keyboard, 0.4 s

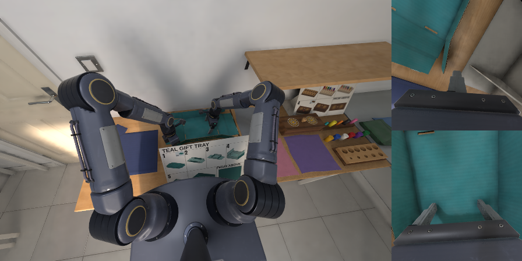R 87 792 533, -20 98 -3, -15 0 99, 100. L -120 716 343, 11 99 -13, 53 -17 -83, 0. Base. Head -8 58. Camera 809, 0 85 53, 100 0 0

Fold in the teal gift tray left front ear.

R> x1 L> a5 f38 w8
